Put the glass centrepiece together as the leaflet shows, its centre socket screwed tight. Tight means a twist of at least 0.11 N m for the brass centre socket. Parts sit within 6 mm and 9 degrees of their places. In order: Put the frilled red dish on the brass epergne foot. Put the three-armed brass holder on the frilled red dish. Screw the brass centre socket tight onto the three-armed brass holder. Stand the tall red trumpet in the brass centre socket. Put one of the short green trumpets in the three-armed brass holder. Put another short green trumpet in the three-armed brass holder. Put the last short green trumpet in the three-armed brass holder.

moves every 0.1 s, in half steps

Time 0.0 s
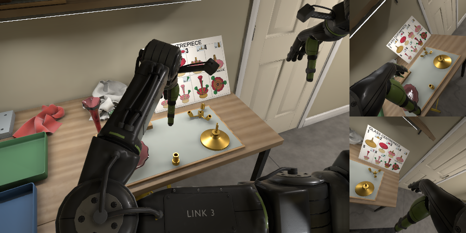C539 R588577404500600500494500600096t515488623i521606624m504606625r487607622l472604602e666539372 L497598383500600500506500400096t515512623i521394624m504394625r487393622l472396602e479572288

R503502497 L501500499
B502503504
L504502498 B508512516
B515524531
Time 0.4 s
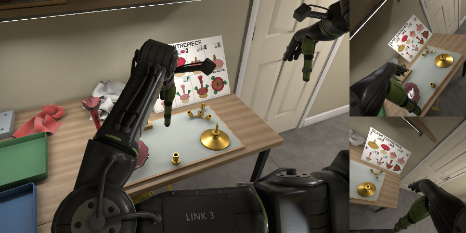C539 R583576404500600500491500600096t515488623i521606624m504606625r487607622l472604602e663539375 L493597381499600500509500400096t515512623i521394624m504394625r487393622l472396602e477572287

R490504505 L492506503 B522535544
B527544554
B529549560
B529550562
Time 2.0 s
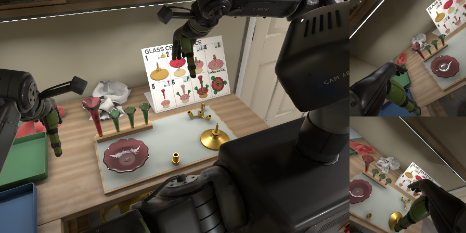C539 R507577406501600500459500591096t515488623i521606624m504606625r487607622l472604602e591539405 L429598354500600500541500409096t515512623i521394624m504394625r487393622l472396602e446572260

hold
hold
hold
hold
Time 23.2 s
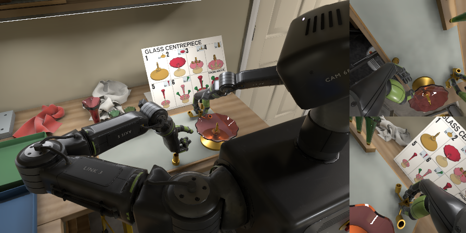C539 R528664461500600500431500572014t515530624i524560625m506560625r490540566l479539559e617595427 L509646404576538553531407522022t515472624i524435625m506434625r490459566l479461559e433596326

R501504496t500504500i500495500 L404472468500514503500
R500506497t500504500i500494500 L401470471499512501500
Rt500504500i500493499 L403472469499512501500e491482434
Rt500501500i499496499m500499500 L405474466499512504500
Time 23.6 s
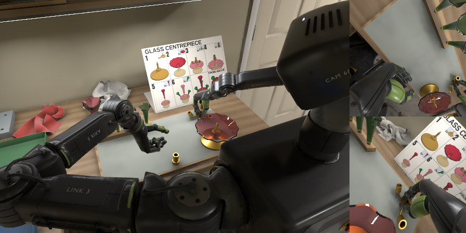C539 R528664461500600500431500572010t515534625i525556626m506562626r490540566l479539559e617595427 L487639396580539545534408519022t515472624i524435625m506434625r490459566l479461559e430593308

Rt501506498i499496498m500496498r500500499l500500499 L417478469499510504500
Rt501512496i498495497m500493497r500500497l501500497 L435482475499510501500
Rt502515495i498493497m500493497 L463490487
R503496500r500500497l501501497
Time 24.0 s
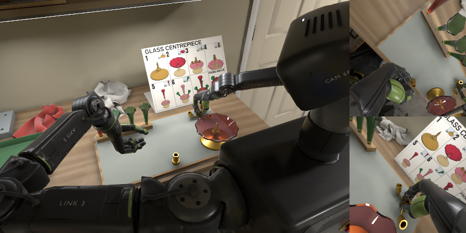C539 R528664461500600500431500572008t515535624i524556625m506561625r490540564l479539557e617595427 L473635391582540540536409518022t515472624i524435625m506434625r490459566l479461559e430592300

R501480499r500500497
R501462499t502513496r500500497l500500498
R501452499r500500497l500500498 L503500497
R503446497
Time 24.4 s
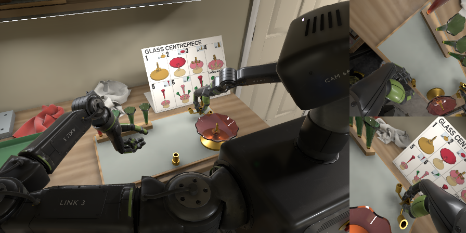C539 R528658461500600500431500572008t515535624i524556625m506561625r490540560l479540554e618592427 L473635391582541540536409518022t515472624i524435625m506434625r490459566l479461559e430592300

R503446497r500501497l500501498
R501450499
R501470499
R501490499r499501499l500501499
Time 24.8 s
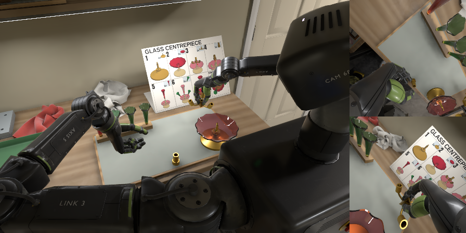C539 R528648461500600500431500572008t515535624i524556625m506561625r490541557l479541552e619587426 L473635391582541540536409518022t515472624i524435625m506434625r490459566l479461559e430592300

hold
hold
Rr500501499l500500499
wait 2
R510490471501510499500
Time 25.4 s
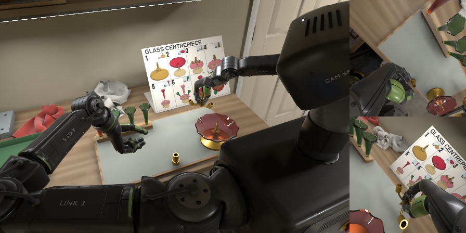C539 R528648460500600500431500573008t515535624i524556625m506562625r490542556l478542551e619587426 L473635391582541540536409518022t515472624i524435625m506434625r490459566l479461559e430592300

R521478440501520499500
R525470417503524500500
R529468407501526499500
R532468404501528499500
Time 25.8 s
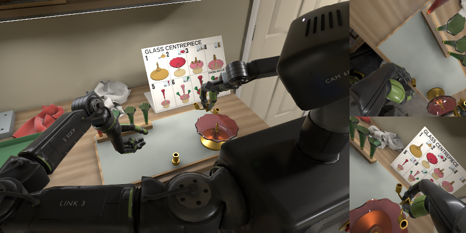C539 R533642445501600501444499583008t515535624i524556625m506562625r490542556l478542551e623583425 L473635391582541540536409518022t515472624i524435625m506434625r490459566l479461559e430592300

R534468405501530499500
R530472413500528497500e487470499
R526478423500524497500e479470499
R517500447500516497500
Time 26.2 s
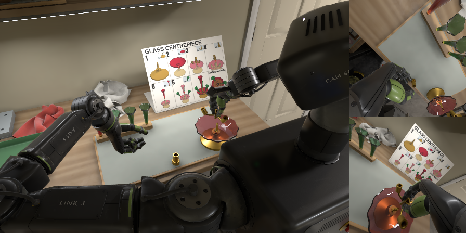C539 R539636427501600502461498592008t515536624i524556625m506562625r490542556l478542551e621577425 L473635391582541540536409518022t515472624i524435625m506434625r490459566l479461559e430592300

R508520474
R505520491
hold
hold
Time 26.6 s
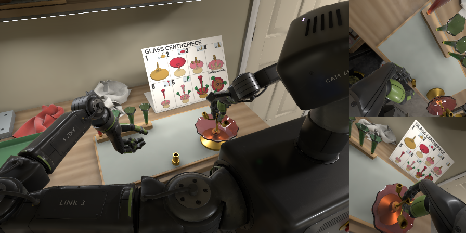C539 R540639424502600502464499593008t515536624i524556625m506562625r490542556l478542551e620578425 L473635391582541540536409518022t515472624i524435625m506434625r490459566l479461559e430592301

hold
hold
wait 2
R501506499502500504500
R503512497
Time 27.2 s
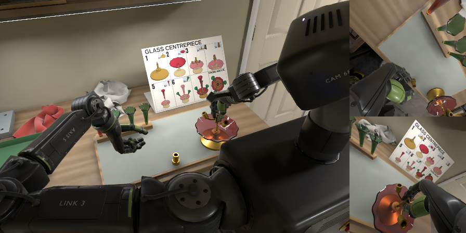C539 R540639424501600503464498593008t515536624i524556625m506562625r490542556l478542551e620579425 L473635391582541540536409518022t515472624i524435625m506434625r490459566l479461559e430592300

R504518498503498503500
R503518500
R503518500500500500500
R501514499
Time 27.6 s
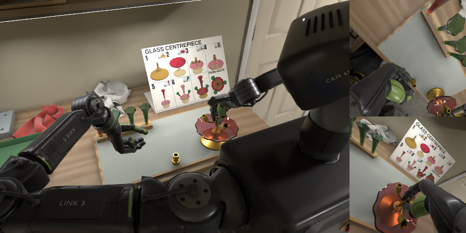C539 R540642424500600504463497593008t515536624i524556625m506561625r490542556l478542551e620581426 L473635391582541540536409518022t515472624i524435625m506434625r490459566l479461559e430592300

R501510499
R504508498
R504508498
R504510498
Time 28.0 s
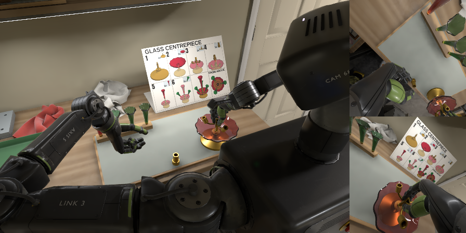C539 R540645424500600503464497593008t515536624i524556625m506562625r490542556l478542551e620582426 L473635391582541540536409518022t515472624i524435625m506434625r490459566l479461559e430592300

R503518497
R501526499
R501526499
R501520499
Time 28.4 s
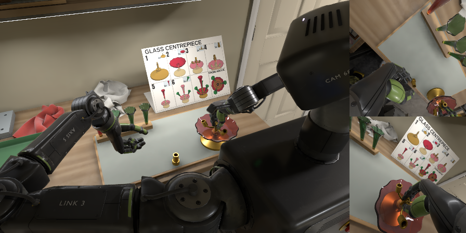C539 R540650424501600503464497593008t515536624i524556625m506562625r490542556l478542551e619585426 L473635391582541540536409518022t515472624i524435625m506434625r490459566l479461559e430592300

R501510499
hold
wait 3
Rt501507498i499497499m500496499
R503496497t500499500i500499500m500499500
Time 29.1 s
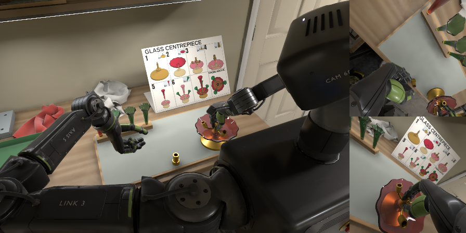C539 R540651424500600503464497593008t515535624i524556625m506562625r490542556l478542551e619586426 L473635391582541540536409518022t515472624i524435625m506434625r490459566l479461559e430592300

R501472496t500498500i500502500m500502500
R496448493500498500500t500496500i500504500m500504500
R471446473500492500500t500490500i501514499m500510499r500499502l500499501
R443460450500484500500i500513500m500508500r500497503l501497503
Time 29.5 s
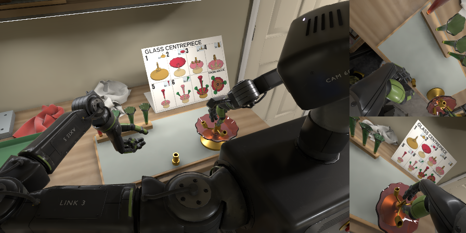C539 R538642421500600503461497592019t514530624i525562625m506567625r490542556l478541551e617581426 L473635391582541540537409518022t515472624i524435625m506434625r490459566l479461559e430592300

R423476439497478500500m500503500r500499506l501498505
R417488436497478500500t501496500m500501500r500499504
R420508436497478500500i499501500r500500503
R424526440497476500500t500497500i499502500m500502500r500500502l500500502
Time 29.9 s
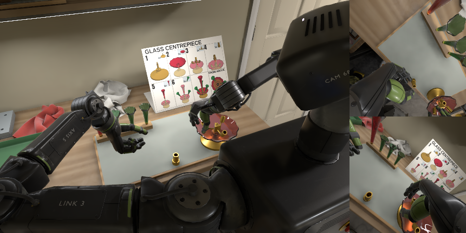C539 R520639407501600502447499585033t515523624i524571625m506571625r490540562l479539556e598579425 L473635391582541540536409518022t515472624i524435625m506434625r490459566l479461559e430592301

R427542443499476501500t500498500r500500502
R432552447499478501500t500498500i500502500r500500502l500500502
R440552453499482501500m500501500r500500502
R456542462499486501500r500500502l501500502
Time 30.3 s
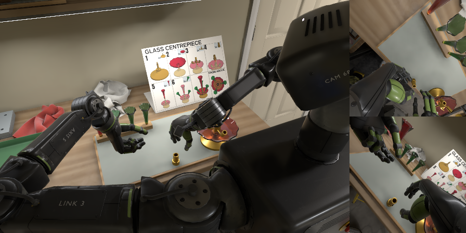C539 R506648397501600500434500576037t515521624i524573625m506573625r490540564l478539558e582585422 L473635391582541540536409518022t515472624i524435625m506434625r490459566l479461559e430592301

R478524477
R494508492
hold
hold
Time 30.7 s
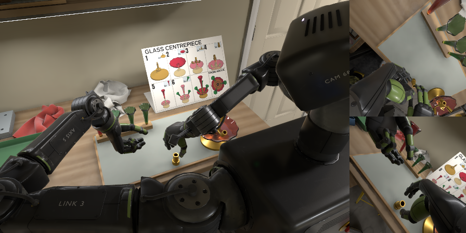C539 R501652393500600500431500572038t515520624i524573625m506573625r490540566l479539559e578588421 L473635391582541540536409518022t515472624i524435625m506434625r490459566l479461559e430592301

R503502500500498500500
hold
hold
hold
